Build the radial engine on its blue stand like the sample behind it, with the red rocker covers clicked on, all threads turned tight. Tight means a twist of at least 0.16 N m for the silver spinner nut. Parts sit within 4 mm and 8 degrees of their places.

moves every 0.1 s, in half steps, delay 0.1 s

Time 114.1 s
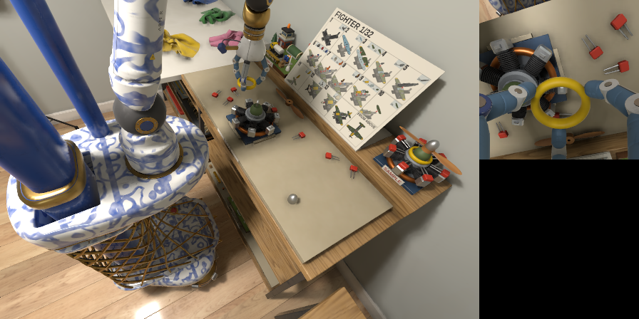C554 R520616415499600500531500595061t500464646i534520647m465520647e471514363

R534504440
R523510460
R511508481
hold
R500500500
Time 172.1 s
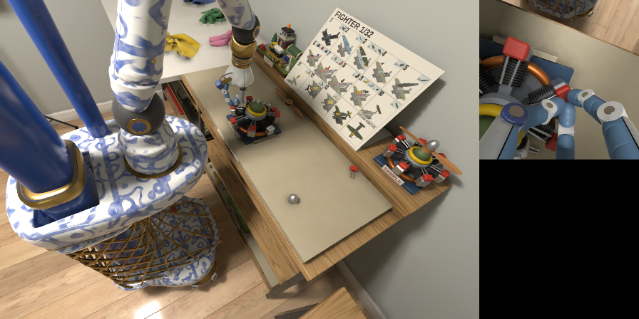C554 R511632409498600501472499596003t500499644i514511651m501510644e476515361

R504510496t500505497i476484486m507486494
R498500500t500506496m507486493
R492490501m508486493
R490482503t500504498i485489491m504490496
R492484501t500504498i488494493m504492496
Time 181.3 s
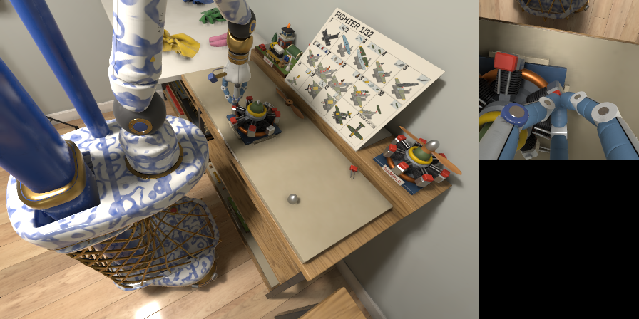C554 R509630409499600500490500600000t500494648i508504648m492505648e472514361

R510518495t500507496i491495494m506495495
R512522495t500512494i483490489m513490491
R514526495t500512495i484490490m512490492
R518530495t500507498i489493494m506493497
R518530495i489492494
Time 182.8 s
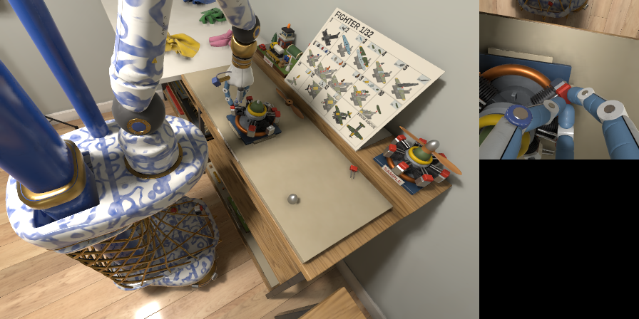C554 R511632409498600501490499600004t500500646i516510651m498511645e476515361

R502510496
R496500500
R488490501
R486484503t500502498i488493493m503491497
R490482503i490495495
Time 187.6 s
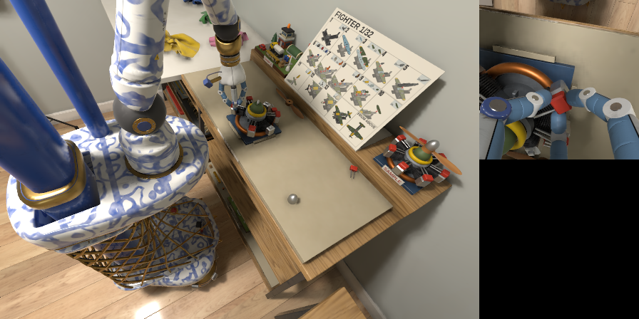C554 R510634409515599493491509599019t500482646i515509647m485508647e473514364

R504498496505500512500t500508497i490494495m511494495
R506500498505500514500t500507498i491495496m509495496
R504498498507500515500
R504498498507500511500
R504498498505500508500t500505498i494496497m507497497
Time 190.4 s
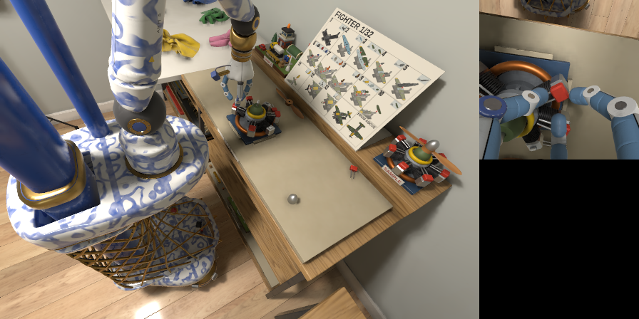C554 R511627409500600500490500600028t500478646i519511647m481510647e472514360

hold
hold
R500490500t500494500i505503499m495503500
R498478500t500489500i510506499m490506500
R492470505500504500500t500485500i514508500m486508500
R483468511502512502500t500483500i516509500m485509500
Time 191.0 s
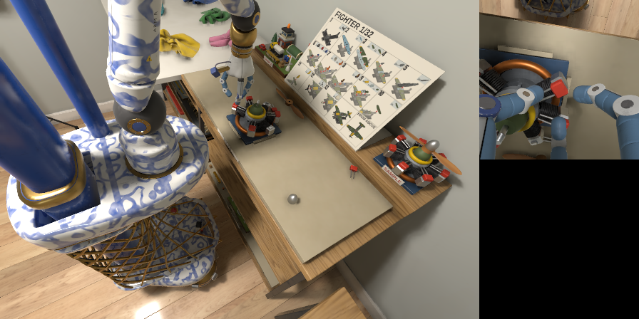C554 R511624409500600500491500600042t500470646i525514646m475514647e469513359

R468470520504522502500t500482500i516509500m484510500
R454474527504532504500t500482500i516510500m484510500
R448482530506540504500t500483500i516509500m484509500
R448488532508544507500
R450492530507546509500
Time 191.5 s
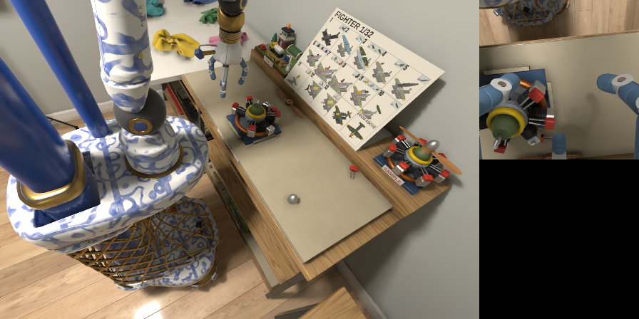C554 R500618416498600504519496598097t500443647i548528647m452528647e460512358

R454496527505546508500
R456498525505548508500i501501500
R458498525505548510500
R458500525505546510500
R460502525505546510500
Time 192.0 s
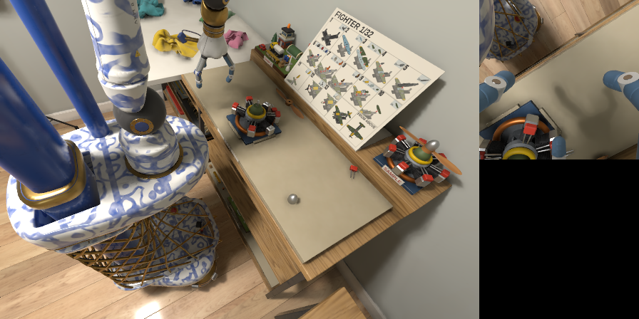C554 R487617423493599511561495579105t500440647i552530647m448530647e455511358

R458502523505546510500
R458502523505546512500
R458502525505546512500
R458504527505546512500
R456506527503546514500
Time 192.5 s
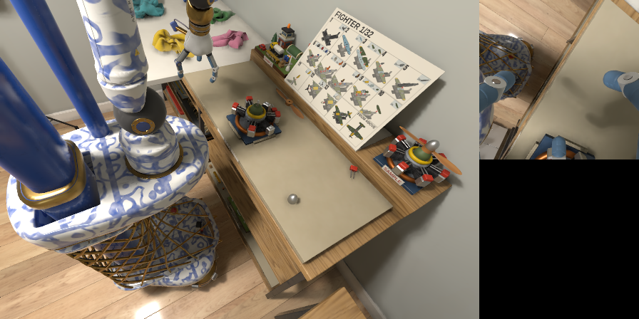C554 R476617430490598518589501545105t500440647i552530647m448530647e452511358

R452508529503546516500
R448510530503544516500
R446514532503540514500
R452516529501532510500
R460516525501522508500
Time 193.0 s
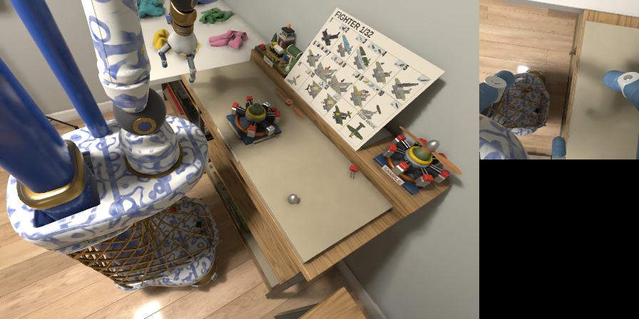C554 R462620438486596525599512506105t500440647i552530647m448530647e454512359

R471514518502514506500
R481512511502508504500e527504510
R490508505e520502505
hold
hold
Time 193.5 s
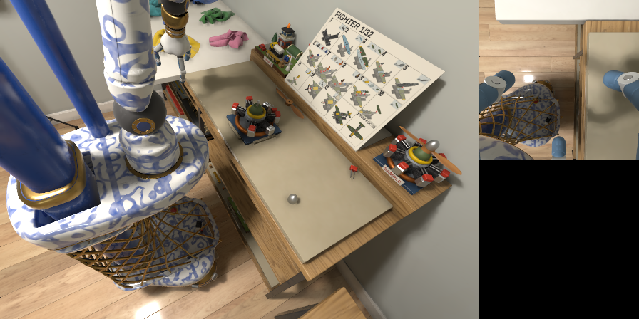C554 R456623442486595527599516497105t500440647i552530647m448530647e460512362

hold
hold
B494500500
B485500500
B474500500
B464500500
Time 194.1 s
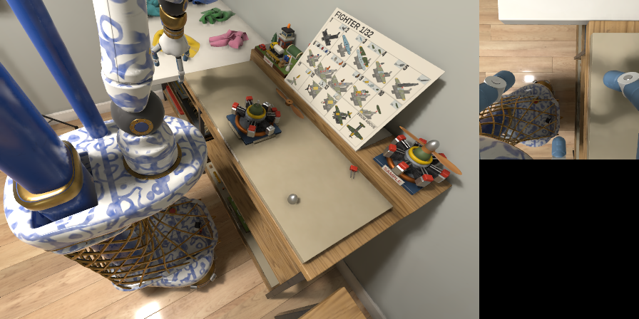C554 R454624441485595527599516497105t500440647i552530647m448530647e458512361

B455500499
B447499499
B441499500
B437500500
B435500499
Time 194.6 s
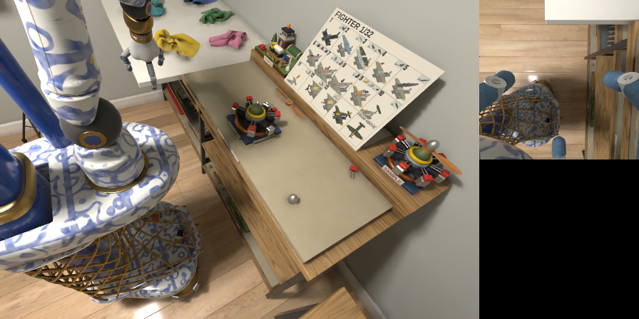C554 R431624429485595527599516497105t500440647i552530647m448530647e435512349

B434499499
B435499500
B438500500
B443500499
B449500499
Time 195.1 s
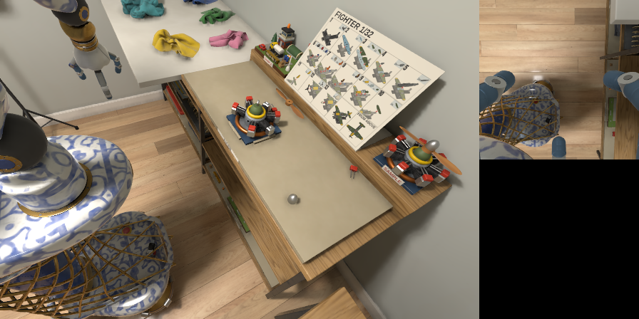C554 R399623413485595527599516497105t500440647i552530647m448530647e403512333

B457499500
B466499500
B476500500
B487500500
R502500502
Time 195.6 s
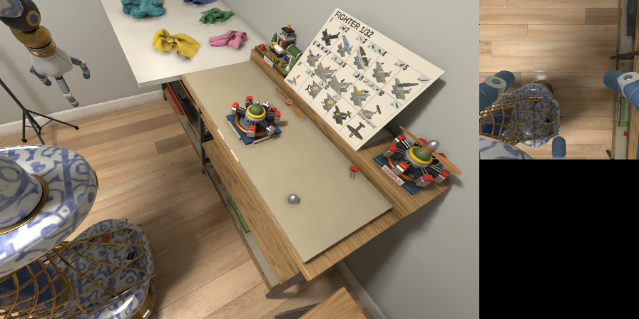C554 R380623403486595527599516497105t500440647i552530647m448530647e384512323

hold
hold
hold
hold
hold
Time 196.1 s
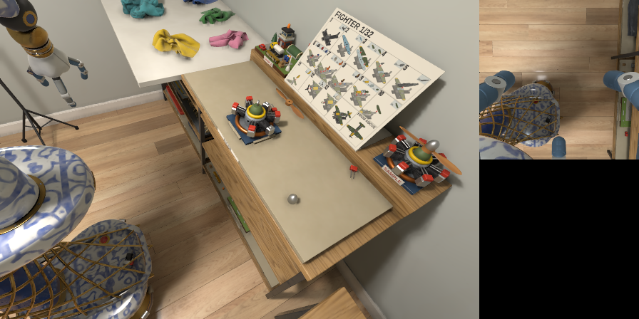C554 R379623402485595527599516497105t500440647i552530647m448530647e383512323

R500502500
R500512500e500514500
R500528500e498530500
R500542500e502540502
R500552500e514544507
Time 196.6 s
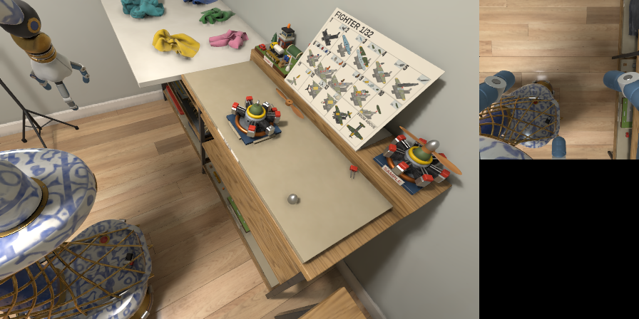C554 R379628402485595527599516497105t500440647i552530647m448530647e384515323

R500550500e512544505
R500542500e500542500
R500538500e498540500
R500538500e498540500
R500540500e500540500
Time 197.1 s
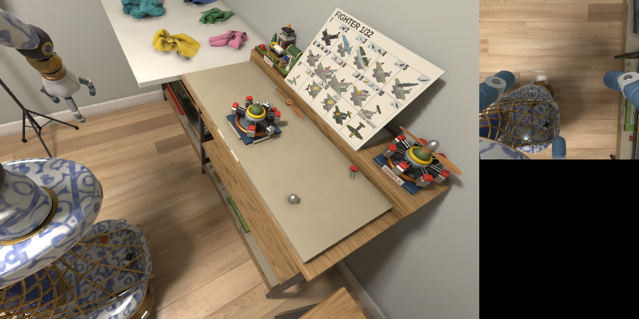C554 R379641402485595527599516497105t500440647i552530647m448530647e385527324

R500538500e498540500
R500534500e494540498
R500526500e485538491
R500512500e486522493
hold
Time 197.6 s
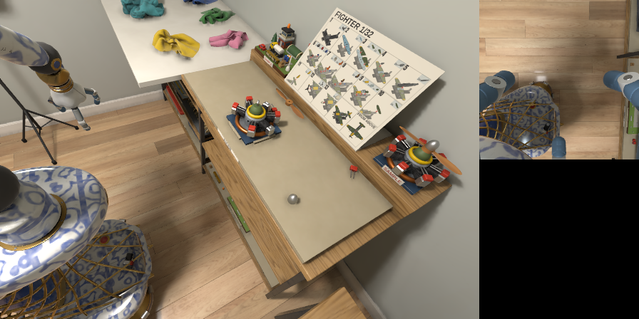C554 R379650402486595527599516497105t500440647i552530647m448530647e384538323

hold
hold
hold
R510514499498502500500t500506500i496498500m504498500
R522530496494504500500t500511500i491495500m509495500
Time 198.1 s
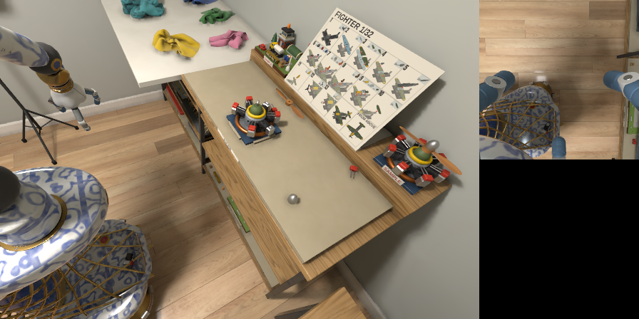C554 R379650402486595527599516496104t500440647i552530647m448530647e383538322

R537548493490506497500t500512500i490494500m510494500
R547564489488508497500i490494500m510494500
R557576486486510497500t500504500i490494500m510494500
R561582484486510495500t500503500i490494500m510494500
R561584482486512495500t500508500i490494500m511494500
